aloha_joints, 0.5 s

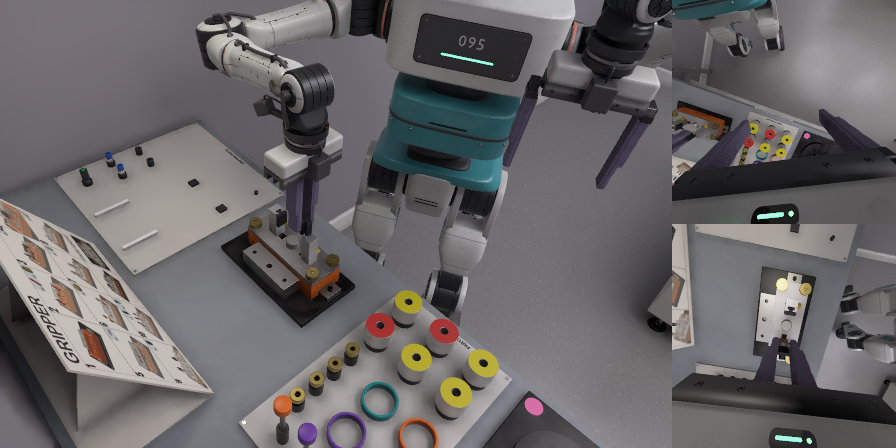R joints 85 42 -75 97 87 -102 -8, 483 -208 996, 1 0 -100, -89 46 -1, 20. L joints 134 37 -107 99 -54 96 -121, 407 167 1174, 0 0 -100, 0 100 0, 128. Torso joints 386. Base. Camera 1074 -13 1613, -69 -15 -71, -29 95 8
[2.347, 0.646, -1.862, 1.726, -0.943, 1.681, -2.119, 1.00, 1.478, 0.732, -1.306, 1.695, 1.515, -1.778, -0.142, 0.15, 0.386, 0.000, 0.000, 0.000]

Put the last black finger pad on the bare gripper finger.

[2.347, 0.645, -1.862, 1.726, -0.943, 1.681, -2.118, 1.00, 1.465, 0.738, -1.310, 1.702, 1.506, -1.767, -0.143, 0.00, 0.386, 0.000, 0.000, 0.000]
